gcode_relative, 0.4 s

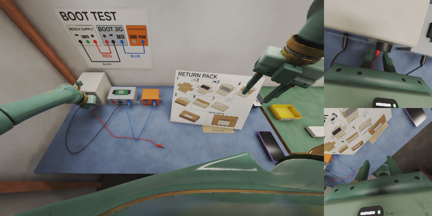R 278 -351 353, 0 0 -100, -74 -67 0, 50. L 620 300 52, 39 -9 -92, -22 -98 0, 28. Base. Head -13 55. Camera 124 -16 602, 56 -13 -82, -22 -97 0

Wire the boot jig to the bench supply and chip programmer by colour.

T2 G91 G1 X-14.9 Y2.4 Z33.8
